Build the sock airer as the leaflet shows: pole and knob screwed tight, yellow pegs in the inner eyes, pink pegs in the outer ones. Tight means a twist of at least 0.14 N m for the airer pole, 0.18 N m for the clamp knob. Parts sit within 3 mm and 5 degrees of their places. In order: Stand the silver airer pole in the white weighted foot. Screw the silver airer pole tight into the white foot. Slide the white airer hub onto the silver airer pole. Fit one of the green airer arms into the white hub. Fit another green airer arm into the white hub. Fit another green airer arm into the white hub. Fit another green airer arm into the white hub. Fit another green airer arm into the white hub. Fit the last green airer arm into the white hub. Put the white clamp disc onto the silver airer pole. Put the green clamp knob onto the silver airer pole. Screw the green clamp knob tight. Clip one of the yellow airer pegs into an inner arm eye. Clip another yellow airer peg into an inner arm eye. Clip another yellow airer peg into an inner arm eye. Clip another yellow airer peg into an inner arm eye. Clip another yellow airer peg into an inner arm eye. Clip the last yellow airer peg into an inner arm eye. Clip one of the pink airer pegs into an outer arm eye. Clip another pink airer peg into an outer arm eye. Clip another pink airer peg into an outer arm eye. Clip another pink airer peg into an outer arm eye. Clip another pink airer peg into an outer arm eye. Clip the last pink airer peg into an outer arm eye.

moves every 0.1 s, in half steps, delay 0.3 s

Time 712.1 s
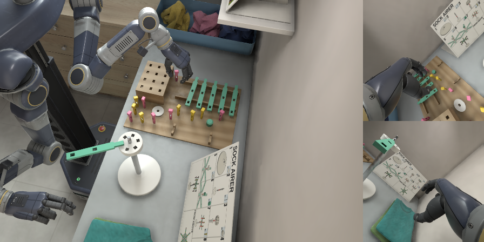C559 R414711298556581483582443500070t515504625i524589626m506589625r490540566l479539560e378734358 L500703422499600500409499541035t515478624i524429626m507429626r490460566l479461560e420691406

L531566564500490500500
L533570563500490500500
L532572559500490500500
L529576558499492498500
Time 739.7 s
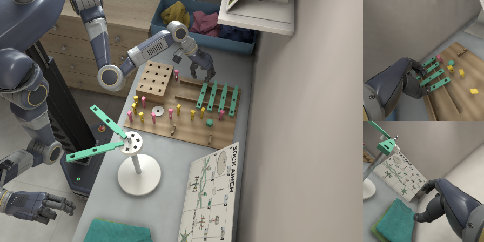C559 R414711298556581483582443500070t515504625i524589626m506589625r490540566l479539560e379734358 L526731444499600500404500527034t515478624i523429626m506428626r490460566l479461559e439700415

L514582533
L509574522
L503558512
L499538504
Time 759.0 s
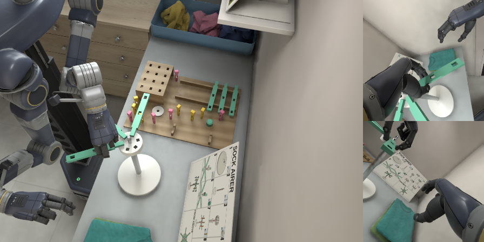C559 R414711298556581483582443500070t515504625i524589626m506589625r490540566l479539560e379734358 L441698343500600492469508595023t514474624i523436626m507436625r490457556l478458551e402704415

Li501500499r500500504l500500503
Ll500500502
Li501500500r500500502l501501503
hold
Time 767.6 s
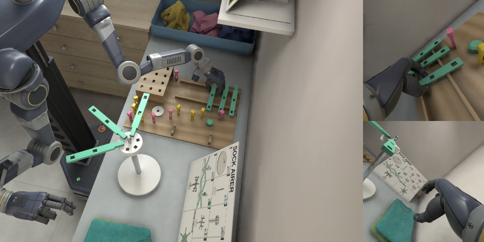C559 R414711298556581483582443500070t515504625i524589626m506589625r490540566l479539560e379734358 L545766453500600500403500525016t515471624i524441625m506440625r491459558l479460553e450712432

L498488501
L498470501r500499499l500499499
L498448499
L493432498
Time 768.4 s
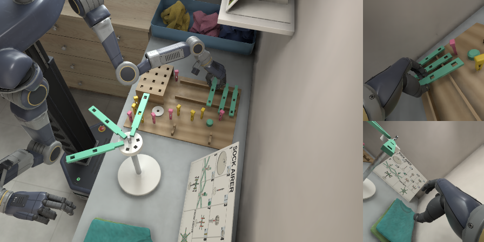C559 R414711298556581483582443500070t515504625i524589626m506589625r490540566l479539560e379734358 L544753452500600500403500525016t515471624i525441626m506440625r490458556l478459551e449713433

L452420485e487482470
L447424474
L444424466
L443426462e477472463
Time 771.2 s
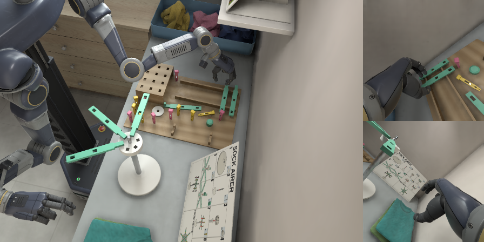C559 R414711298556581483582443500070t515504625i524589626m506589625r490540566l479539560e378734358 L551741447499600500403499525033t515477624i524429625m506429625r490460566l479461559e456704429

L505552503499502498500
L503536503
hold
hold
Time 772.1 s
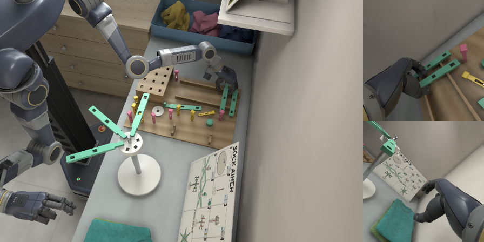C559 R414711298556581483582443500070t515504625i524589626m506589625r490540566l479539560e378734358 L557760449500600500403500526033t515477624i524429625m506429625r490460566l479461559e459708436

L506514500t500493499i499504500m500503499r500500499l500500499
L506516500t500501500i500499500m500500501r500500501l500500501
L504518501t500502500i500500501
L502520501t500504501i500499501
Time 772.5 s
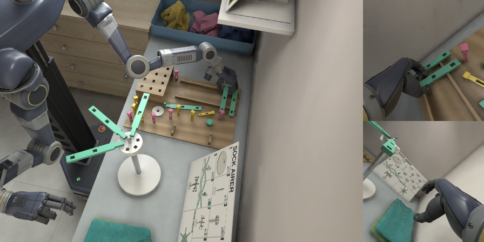C559 R414711298556581483582443500070t515504625i524589626m506589625r490540566l479539560e378734358 L558761449500600500403500526028t515473624i524431625m506431625r490460566l479461559e460708436

L500520500
L500518500i500500499
L498516501
L498514501
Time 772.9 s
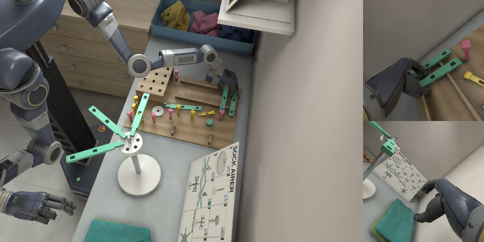C559 R414711298556581483582443500070t515504625i524589626m506589625r490540566l479539560e378734358 L559765449500600500403500526029t515475624i523431626m506431626r490460566l479461560e461708438

Lm500499500
L496512501501500502500
L496512501
Lm501498501
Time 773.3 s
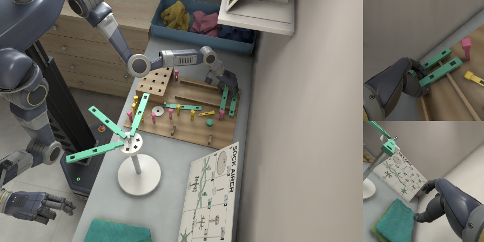C559 R414711298556581483582443500070t515504625i524589626m506589625r490540566l479539560e378734358 L559766449501600500403501525029t515475625i523431625m506432625r490460566l479461560e461709439

hold
L492512502
L488510503m500498501
L488510503
L490510503
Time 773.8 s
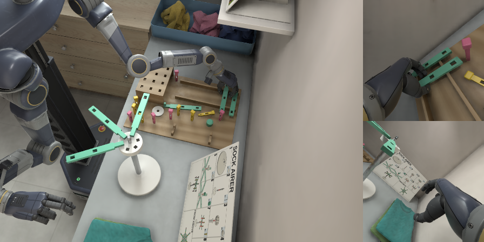C559 R414711298556581483582443500070t515504625i524589626m506589625r490540566l479539560e378734358 L559766449502600500403502525029t515475625i523431625m507432625r490460566l479461560e460709439

L492510502
hold
hold
hold
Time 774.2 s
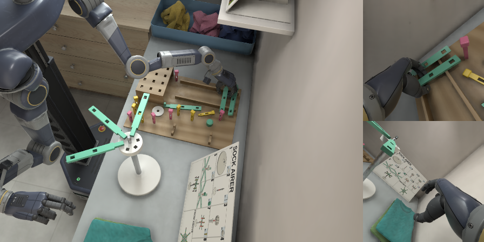C559 R414711298556581483582443500070t515504625i524589626m506589625r490540566l479539560e378734358 L558766450501600500403501525030t515475625i523431625m507431625r490460566l479461560e459710438

hold
Lm500501500
hold
hold
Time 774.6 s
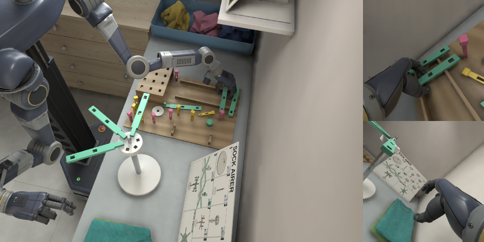C559 R414711298556581483582443500070t515504625i524589626m506589625r490540566l479539560e378734358 L557767450500600500403500525030t515475625i523431625m507430626r490460566l479461560e459710438

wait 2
Lt500497500i500501501m500504500
Lt500494500i500504501m500506500
L499504502i500505500m500506499
Lt500495500i500507500m500507500
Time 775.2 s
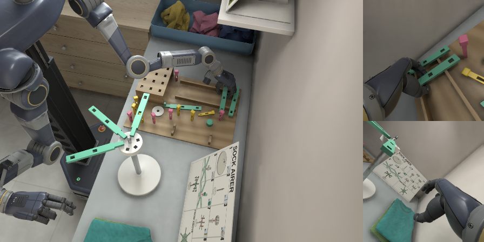C559 R414711298556581483582443500070t515504625i524589626m506589625r490540566l479539560e378734358 L557767450500600500403500526029t515475625i523431625m507431626r490460566l479461560e459710438

Lt500500499i500507500m500501500
Lt500497499i500502499m500502499
Lt501487496i499504498m499505497r500500498l500500498
Lt502478493i499507497m499509496r500500497l501500497
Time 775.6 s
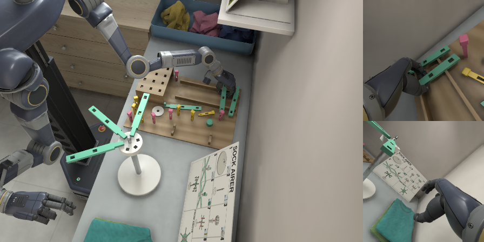C559 R414711298556581483582443500070t515504625i524589626m506589625r490540566l479539560e378734358 L557767450500600500403500525019t515471625i524436626m507438626r490460566l479461560e459710438

Lt503475492i499510497m499511496r500500497
Lt502477492m500511495r500500497l501499497
Li498511496r500500497
Lr500500497l500500498
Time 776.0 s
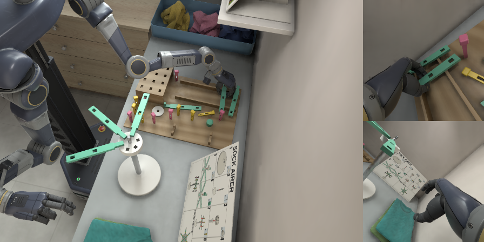C559 R414711298556581483582443500070t515504625i524589626m506589625r490540566l479539560e378734358 L557767450500600500403500525017t515469624i524437625m506438625r490460564l479461558e459710438

Lr500500497l500500498
hold
Lr500499497l500499498
L498500501
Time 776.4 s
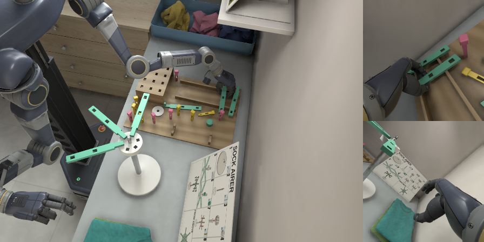C559 R414711298556581483582443500070t515504625i524589626m506589625r490540566l479539560e378734358 L557767450500600500403500525017t515469624i523437625m507438625r490460561l479460555e459710438

L499490502e502492493
L497474503r500499498l500499498
L497454505
L495436506
L485422506r499498499
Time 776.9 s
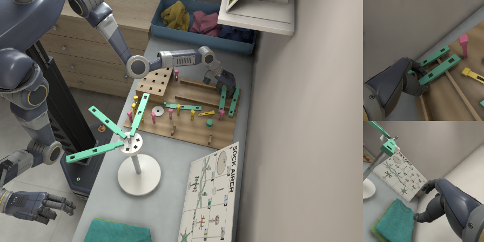C559 R414711298556581483582443500070t515504625i524589626m506589625r490540566l479539560e378734358 L557766450500600500403500525017t515469624i523437625m507438625r490459558l479459552e459710438

L475414507e495480474
L462412507
L453414503
L444420495
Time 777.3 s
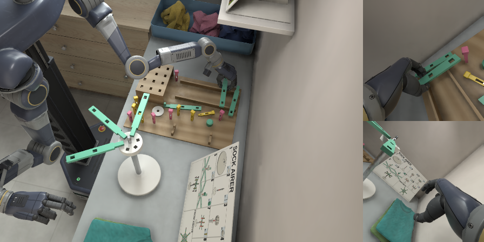C559 R414711298556581483582443500070t515504625i524589626m506589625r490540566l479539560e379734358 L556753451500600500403500525017t515469624i523437625m507438625r490458556l478458551e459707435

L439424484e475488466
L436428475
L435432471
L432434468
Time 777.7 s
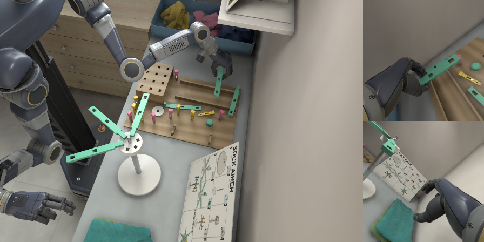C559 R414711298556581483582443500070t515504625i524589626m506589625r490540566l479539560e379733358 L546734451501600500403501525017t515469624i523437625m507438625r490457556l478458551e455705429

L432434466
L434434467e470478467
L435434469
L437434468
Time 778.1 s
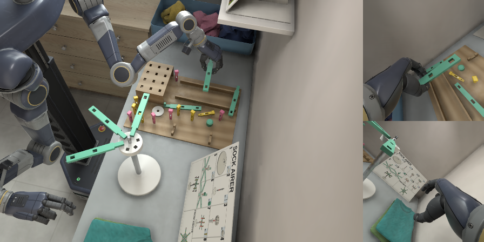C559 R414711298556581483582443500070t515504625i524589626m506589625r490540566l479539560e378734358 L532718445501600500403501525017t515469624i523437625m507438625r490457556l478458551e448703422

L437436468
R499502502 L434436467e473470470
L434436465e465458464
L438448451
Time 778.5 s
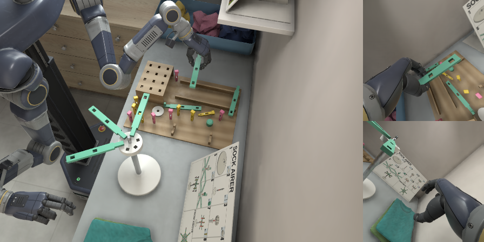C559 R414711298556581483582443500070t515504625i524589626m506589625r490540566l479539560e379734358 L518703438501600500403501525017t515469624i523437625m507438625r490457556l478458551e442698415

L446466435498500501500
L452480420
L456486413498498501500e436500489
L459490410
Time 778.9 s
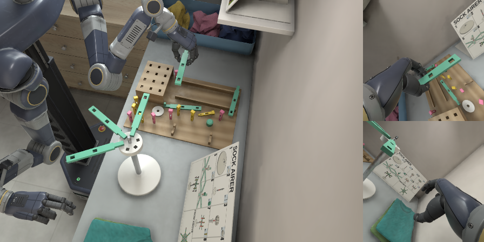C559 R414711298556581483582443500070t515504625i524589626m506589625r490540566l479539560e379733358 L504689429501600500403501525016t515469624i523437625m507438625r490457556l478458551e434692409

L459490410498500499500
L460492412498500499500
L460490414498498499500
L460490412496498499500e459490495
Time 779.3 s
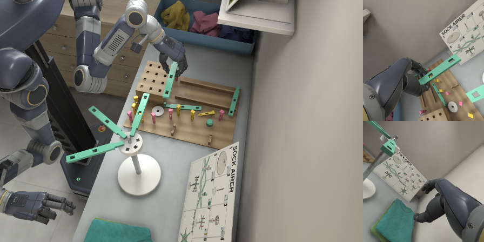C559 R414711298556581483582443500070t515504625i524589626m506589625r490540566l479539560e379733358 L494685410501600498403501524016t515469624i523437625m507438625r490457556l478458551e421692407

L460490412
L462492411
L467496410
L469500407498500499500
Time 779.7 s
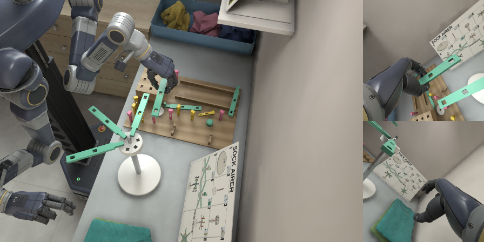C559 R414711298556581483582443500070t515504625i524589626m506589625r490540566l479539560e379734358 L486683390502600497403503523016t515469624i523437625m507438625r490457556l478458551e412692406

L469504407e484478494
L467504408
L468504411
L470502411
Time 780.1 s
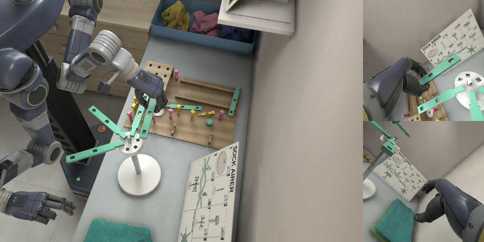C559 R414711298556581483582443500070t515504625i524589626m506589625r490540566l479539560e379734358 L478681369502600496403503523016t515469624i523437625m507438625r490457556l478458551e408689405

L469502409
L465504410
L461506416
L455520440e493472496
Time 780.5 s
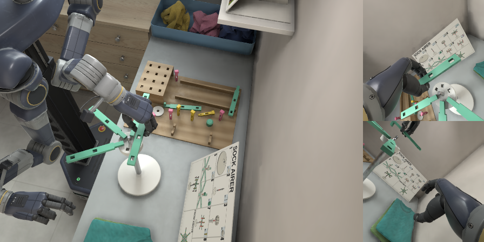C559 R414711298556581483582443500070t515504625i524589626m506589625r490540566l479539560e379733358 L471681348503600496403503523016t515469624i523437625m507438625r490457556l478458551e407682403

L454536470
L462544490
L479538500
L490522503
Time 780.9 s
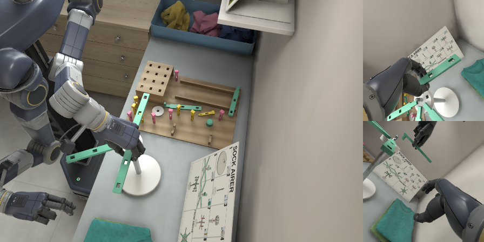C559 R414711298556581483582443500070t515504625i524589626m506589625r490540566l479539560e379733358 L463683330503600496403503523016t515469624i523437625m507438625r490457556l478458551e408673401

hold
L499502504
hold
hold
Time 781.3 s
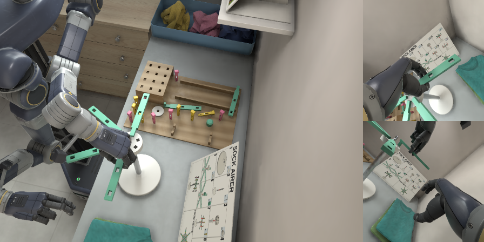C559 R414711298556581483582443500070t515504625i524589626m506589625r490540566l479539560e379733358 L457691329503600496403504523016t515469624i523437625m507438625r490457556l478458551e405678402

L501504502502502499500
L499506502
L499506504502502499500e509512502
L497506505502504499500t503478493i499510497m498512495
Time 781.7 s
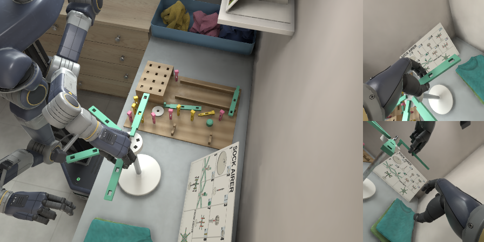C559 R414711298556581483582443500070t515504625i524589626m506589625r490540566l479539560e379733358 L457691329502600495403503523016t515469624i523437625m507438625r490457556l478458551e404678403

L499506504
L498502501
hold
hold
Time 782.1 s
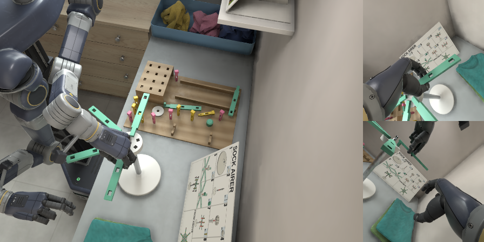C559 R414711298556581483582443500070t515504625i524589626m506589625r490540566l479539560e379734358 L457692329503600497403503525016t515469624i523437625m507438625r490457556l478458551e406680403

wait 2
L499500504
L501498504
Lt501478492m500511495
hold
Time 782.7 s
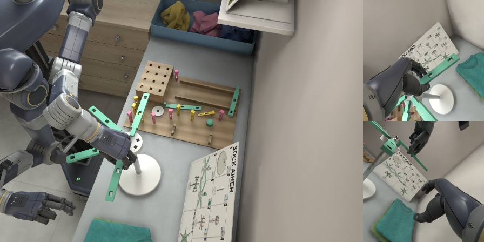C559 R414711298556581483582443500070t515504625i524589626m506589625r490540566l479539560e379734358 L457693329503600497403503526016t516469624i524437625m505439625r490457556l478458551e406680403

hold
L499502502499502498500
L497502503498504499500
L497502503498506501500
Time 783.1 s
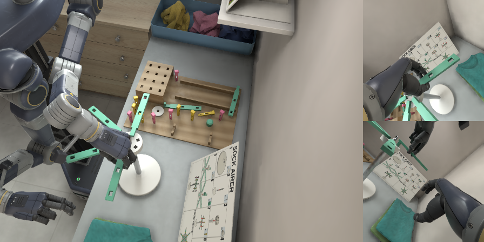C559 R414711298556581483582443500070t515504625i524589626m506589625r490540566l479539560e379734358 L457692329503600497403503526016t515469624i524437625m506439625r490457556l478458551e406680403

L499502502498506501500
hold
hold
hold
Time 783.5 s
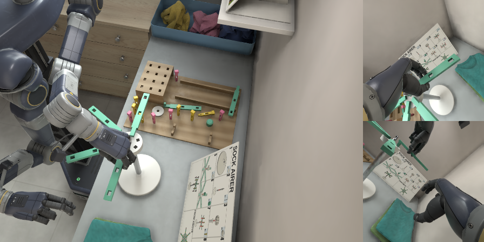C559 R414711298556581483582443500070t515504625i524589626m506589625r490540566l479539560e379734358 L457692329503600496404504528016t515469624i524437625m506439625r490457556l478458551e405681403

hold
L499502502
hold
L499504502
L499504502
L499504502
L499504502
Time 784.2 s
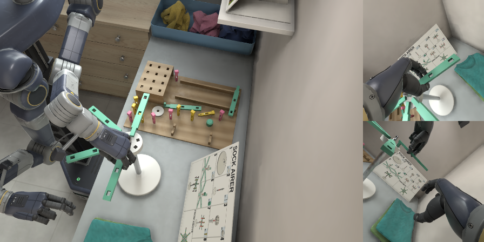C559 R414711298556581483582443500070t515504625i524589626m506589625r490540566l479539560e379734358 L457693329503600496405504530016t515469624i524437625m506439625r490457556l478458551e405682403

hold
hold
hold
hold
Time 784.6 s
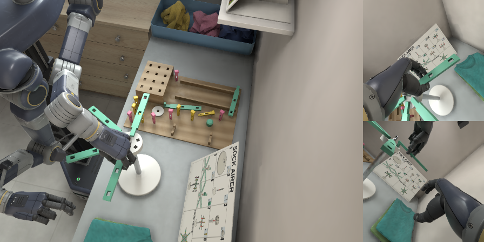C559 R414711298556581483582443500070t515504625i524589626m506589625r490540566l479539560e379734358 L457693329503600496405504530016t515469624i524437625m506439625r490457556l478458551e405682403

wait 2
L501502502t500478492
hold
L501504502
L501506502
L501508502
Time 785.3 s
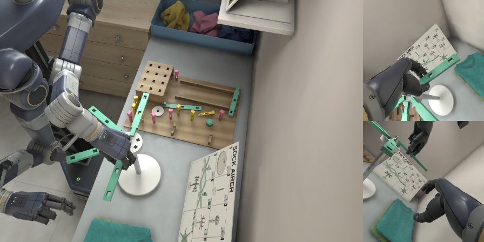C559 R414711298556581483582443500070t515504625i524589626m506589625r490540566l479539560e379734358 L457694329503600496405504530016t515469624i524437625m506438625r490457556l478458551e405682403

L499510502
L499510504
L501510504
L501512502
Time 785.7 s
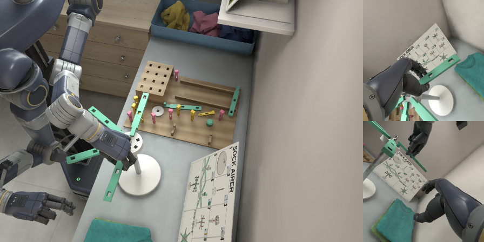C559 R414711298556581483582443500070t515504625i524589626m506589625r490540566l479539560e379734358 L457695329503600496405504530016t515469624i524437625m506438625r490457556l478458551e405683404

L501512504
L501508504
L501506502
L499500502
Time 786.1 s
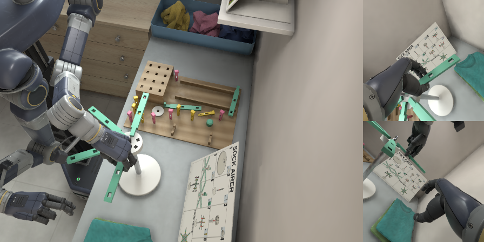C559 R414711298556581483582443500070t515504625i524589626m506589625r490540566l479539560e379734358 L457697329503600496405504530016t515469624i524437625m506438625r490457556l478458551e405684404

hold
hold
L501500504
hold
